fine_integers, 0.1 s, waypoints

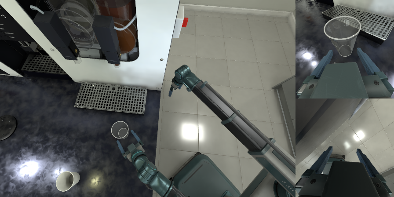R 793 -170 847, 0 0 -100, 0 -100 0, 80. L 733 274 949, 82 -2 -58, -3 -100 0, 80. Camera 584 244 1739, 30 -24 -92, -63 -78 0
79327,-16973,84735,31412,-1,-31,8000,73346,27404,94877,27744,-394,14411,8000

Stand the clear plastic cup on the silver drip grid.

79321,-17028,84778,31415,-1,-16,8000,76985,27258,94878,27832,-508,14195,8000
